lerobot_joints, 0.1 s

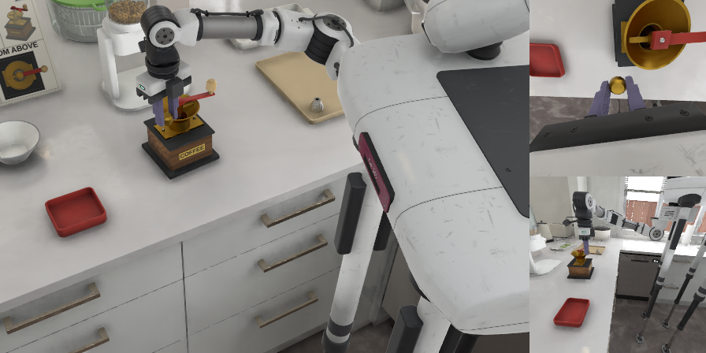R joints -13 101 -80 87 100 -101 -114, 541 465 186, 1 0 -100, 59 -81 1, 27. Torso joints 682. Camera -622 502 1116, 71 -16 -69, -18 -98 5
{"j1.pos": -13.0, "j2.pos": 100.9, "j3.pos": -79.8, "j4.pos": 86.6, "j5.pos": 100.0, "j6.pos": -100.8, "j7.pos": -114.5, "grip.pos": 24, "t1.pos": 681.9}

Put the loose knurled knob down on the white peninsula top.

{"j1.pos": -15.4, "j2.pos": 99.3, "j3.pos": -83.5, "j4.pos": 90.2, "j5.pos": 99.0, "j6.pos": -96.7, "j7.pos": -95.8, "grip.pos": 15, "t1.pos": 681.3}
